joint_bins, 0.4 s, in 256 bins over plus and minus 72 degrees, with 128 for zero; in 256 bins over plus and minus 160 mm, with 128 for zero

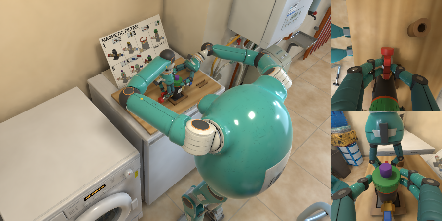R joints 46 58 -38 102 122 -55 28, 440 -80 139, 0 91 -42, 100 0 0, 57, tips 0 -39 146, 12 36 147, -12 35 147. L joints 87 31 -68 92 -96 93 77, 439 5 97, 0 0 -100, 100 0 0, 12, tips 0 15 145, 12 -14 147, -12 -14 147. Torso joints 485. Base. Camera -291 711 1116, 47 -46 -75, -66 -75 4

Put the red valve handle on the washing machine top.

128 128 128 128 128 128 128 76 128 143 125 128 117 126 128 117 126 128 128 128 128 128 128 128 0 128 116 122 128 137 124 128 137 124 128 128 128 128
